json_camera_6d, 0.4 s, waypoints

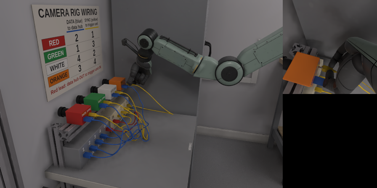R -51 -39 1075, -46 87 19, 36 -2 93, 0, tips 22 42 128, 24 68 131, 8 54 75, -13 52 67. Camera 512, 0 -93 -36
{"arm": {"position": [-0.051, -0.039, 1.075], "rotation": [-0.812, -0.501, 0.299, 0.355, -0.019, 0.934], "gripper": 0.000, "thumb": [0.022, 0.042, 0.128], "index": [0.024, 0.068, 0.131], "middle": [0.008, 0.054, 0.075], "ring": [-0.013, 0.052, 0.067]}}

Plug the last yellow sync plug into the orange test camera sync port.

{"arm": {"position": [-0.057, -0.040, 1.075], "rotation": [-0.811, -0.503, 0.298, 0.355, -0.019, 0.934], "gripper": 0.000, "thumb": [0.023, 0.052, 0.124], "index": [0.027, 0.058, 0.126], "middle": [0.008, 0.053, 0.076], "ring": [-0.013, 0.052, 0.067]}}
